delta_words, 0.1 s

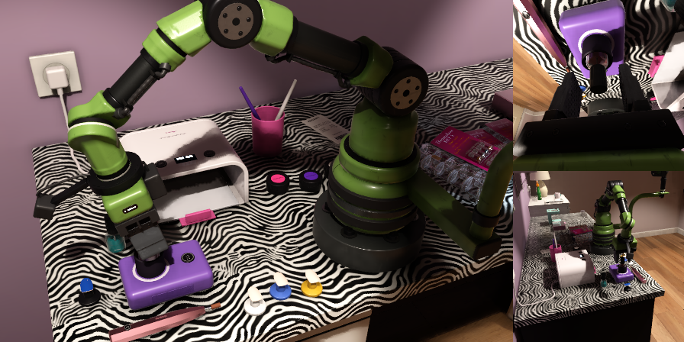R -148 483 547, 23 97 9, -38 0 93, 50. Camera 588, 0 57 82, 100 0 0

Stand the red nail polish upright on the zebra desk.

R right 1 down 11 tipaway 0
